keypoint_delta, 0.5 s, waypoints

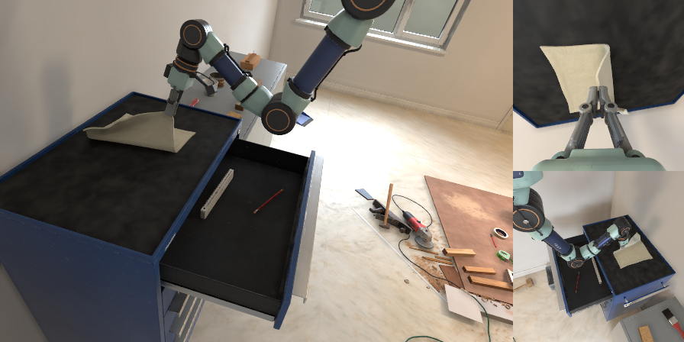R -192 449 831, -29 95 -9, -22 -16 -96, 2. Camera 1532, 9 61 79, 99 -15 0

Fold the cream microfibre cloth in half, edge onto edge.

R531573591529497434531491445
